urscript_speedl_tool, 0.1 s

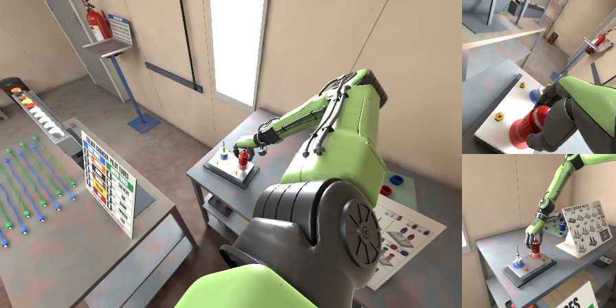R 58 645 522, -1 100 0, -85 0 53, 38, tips 15 20 124, 24 72 125, 6 73 125, -10 40 63. Base. Head -52 50. Camera 1585, 0 77 64, 100 0 0

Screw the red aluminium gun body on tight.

speedl(in_tool([0.000, 0.000, 0.000, 0.00, 0.00, 0.13]), a=5)
rq_move(195)
set_thumb([0.000, 0.000, 0.000])
set_index([0.000, 0.000, 0.000])
set_middle([0.000, 0.000, 0.000])
set_ring([0.000, 0.001, -0.022])
set_base([0.000, 0.000, 0.00])
set_head([0.00, 0.00])
